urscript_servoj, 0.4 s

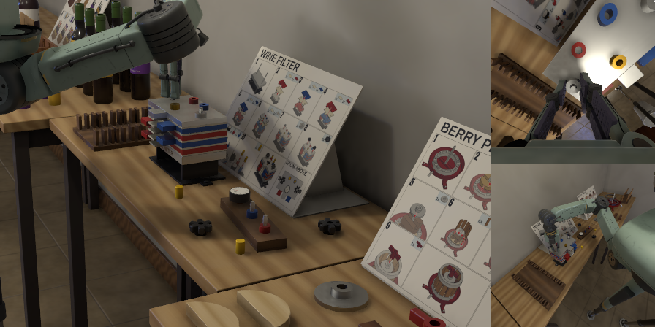R joints 22 109 -75 116 -66 94 120, 533 266 176, 0 0 -100, -38 -92 0, 23. Torso joints 592. Base. Camera 664 -1549 655, 2 94 -34, 100 -1 3
servoj([0.3817, 1.9099, -1.3015, 2.0289, -1.1501, 1.6456, 2.1030])
rq_move(206)
set_torso([0.592])
set_base([0.000, 0.000, 0.0000])

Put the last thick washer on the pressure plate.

servoj([0.3820, 1.9022, -1.3157, 2.0395, -1.1635, 1.6330, 2.1063])
rq_move(254)
set_base([0.000, 0.000, -0.0001])
